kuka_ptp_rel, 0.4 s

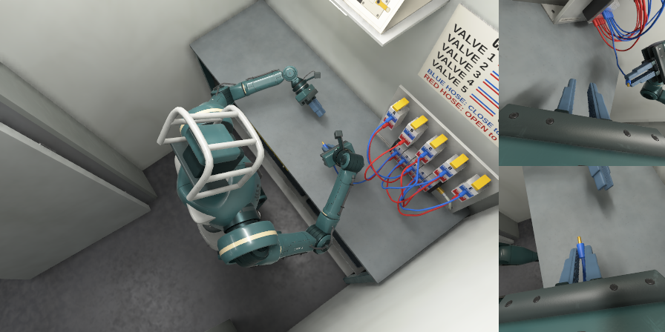R joints 42 7 -36 94 64 -94 -43, 450 57 139, -7 64 -76, 99 13 3, 11. L joints 18 43 -13 89 105 -68 -28, 504 228 102, 32 -85 -41, -61 -52 60, 21. Torso joints 444. Base. Camera 130 -373 1393, 1 36 -93, 93 -34 -12

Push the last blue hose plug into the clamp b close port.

R: PTP_REL {A1 3.40, A2 3.87, A3 10.72, A4 10.23, A5 -3.15, A6 -2.80, A7 20.47}
R: GRIP(0.4)
L: PTP_REL {A1 0.03, A2 0.03, A3 0.01, A4 0.05, A5 0.01, A6 -0.02, A7 0.07}
